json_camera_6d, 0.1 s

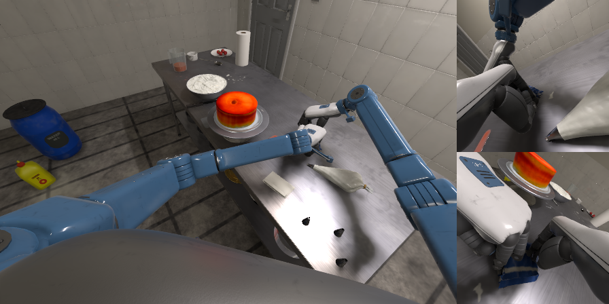R 397 -87 919, -8 70 71, -83 -44 34, 0, tips 14 70 171, 26 70 178, 4 76 179, -18 70 173, -39 72 155. L 403 -11 861, 30 46 84, -56 79 -24, 0, tips 30 -63 114, 24 -72 178, 8 -62 105, -14 -57 94, -31 -55 84. Camera 653, 0 -67 -75
{"right": {"position": [0.397, -0.087, 0.919], "rotation": [-0.552, 0.567, -0.611, -0.830, -0.441, 0.341], "gripper": 0.000, "thumb": [0.014, 0.070, 0.171], "index": [0.026, 0.070, 0.178], "middle": [0.004, 0.076, 0.179], "ring": [-0.018, 0.070, 0.173], "little": [-0.039, 0.072, 0.155]}, "left": {"position": [0.403, -0.011, 0.861], "rotation": [0.777, 0.392, -0.493, -0.556, 0.795, -0.243], "gripper": 0.000, "thumb": [0.030, -0.063, 0.114], "index": [0.024, -0.072, 0.178], "middle": [0.008, -0.062, 0.105], "ring": [-0.014, -0.057, 0.094], "little": [-0.031, -0.055, 0.084]}}

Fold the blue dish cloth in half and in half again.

{"right": {"position": [0.397, -0.082, 0.924], "rotation": [-0.552, 0.561, -0.617, -0.830, -0.438, 0.345], "gripper": 0.000, "thumb": [0.026, 0.094, 0.159], "index": [0.028, 0.051, 0.169], "middle": [0.006, 0.062, 0.172], "ring": [-0.018, 0.070, 0.173], "little": [-0.039, 0.072, 0.155]}, "left": {"position": [0.406, -0.010, 0.864], "rotation": [0.777, 0.392, -0.492, -0.556, 0.794, -0.245], "gripper": 0.000, "thumb": [0.030, -0.063, 0.114], "index": [0.024, -0.070, 0.177], "middle": [0.008, -0.062, 0.105], "ring": [-0.014, -0.057, 0.094], "little": [-0.031, -0.055, 0.085]}}
